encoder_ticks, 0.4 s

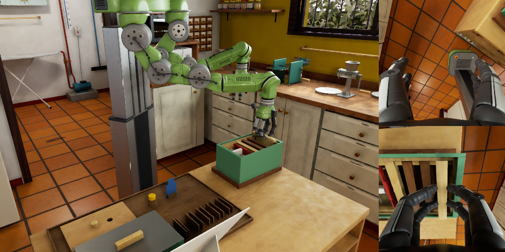R joints -23 31 39 21 36 -111 0, 599 24 168, 0 0 -100, 52 86 -1, 15, tips 19 -15 146, 18 16 147, -18 16 146, -18 -15 145. L joints 27 -40 96 55 59 -147 122, 395 355 255, 0 0 -100, 0 -100 0, 126, tips 18 74 147, 18 -74 147, -18 -74 147, -18 74 147. Torso joints 832. Base. Camera 787 -1255 725, -38 85 -38, 92 40 -1
1784,2403,2492,2285,2458,783,2053,15,19,-15,146,18,16,147,-18,16,146,-18,-15,145,2351,1596,3145,2679,2721,379,3442,126,18,74,147,18,-74,147,-18,-74,147,-18,74,147,832,0,0,2048

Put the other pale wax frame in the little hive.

1784,2403,2488,2286,2456,787,2051,0,19,-5,143,18,1,141,-18,2,141,-18,-3,141,2351,1597,3145,2679,2721,378,3442,126,18,74,147,18,-74,147,-18,-74,147,-18,74,147,832,0,0,2048
